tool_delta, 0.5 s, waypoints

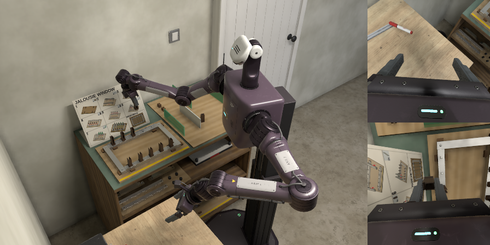R -316 1200 1680, 21 97 15, 57 0 -82, 23. L -67 1159 874, -62 77 17, 27 0 96, 110. Base. Camera 1425, -1 63 78, 100 2 0

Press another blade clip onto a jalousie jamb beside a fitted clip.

R499499501500500500477 L501500500500500500500 B480553501
